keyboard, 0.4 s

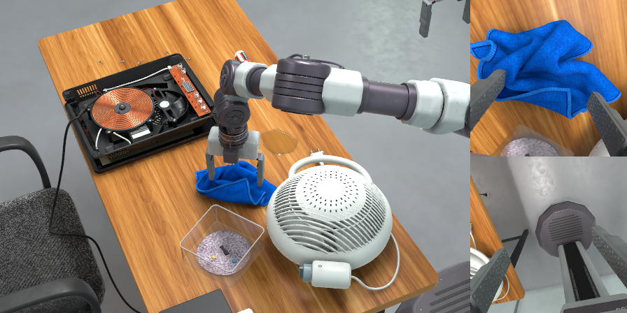R 431 1109 1425, 0 100 0, 92 0 39, 104. L -53 1371 1212, 0 100 0, 98 0 -20, 104. Camera 2171, -3 73 68, 100 4 0

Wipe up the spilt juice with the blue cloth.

L> d1 f10
